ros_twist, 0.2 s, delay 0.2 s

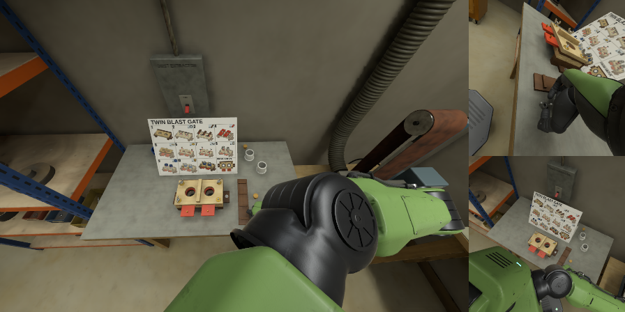R 166 -293 10, 1 0 -100, 97 26 1, 14, tips 17 26 106, 17 67 108, 6 44 74, -10 40 66. Base. Head -49 52. Camera 100 -57 742, 41 -47 -78, -75 -66 0

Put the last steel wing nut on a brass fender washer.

twist: {linear: {x: 0.000, y: 0.000, z: 0.000}, angular: {x: 0.00, y: 0.00, z: 0.00}}
gripper: {position: 0.014}
thumb: {thumb_x: 0.000, thumb_y: 0.000, thumb_z: 0.000}
index: {index_x: 0.000, index_y: 0.000, index_z: 0.000}
middle: {middle_x: 0.000, middle_y: 0.000, middle_z: 0.000}
ring: {ring_x: 0.000, ring_y: 0.000, ring_z: 0.000}
cmd_vel: {linear: {x: 0.000, y: 0.000}, angular: {z: 0.00}}
head: {pan: 0.00, tilt: 0.00}
